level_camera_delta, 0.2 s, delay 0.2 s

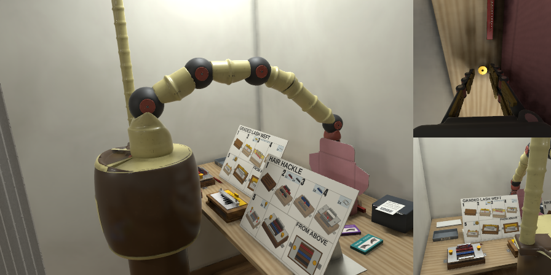R 506 618 1373, 0 100 0, -91 0 -40, 39. Base. Camera 662, -2 25 97, 100 9 0

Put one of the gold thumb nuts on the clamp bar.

R497519501500499500500 B500500500
